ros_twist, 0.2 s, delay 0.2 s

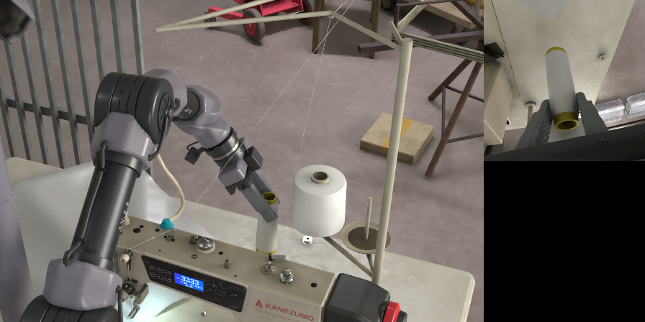R 496 363 183, 47 -27 -84, 51 86 1, 37. Camera -38 -756 1182, 32 75 -58, 92 -39 0

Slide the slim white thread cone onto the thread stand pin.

twist: {linear: {x: -0.002, y: -0.004, z: 0.004}, angular: {x: 0.00, y: 0.00, z: 0.00}}
gripper: {position: 0.028}
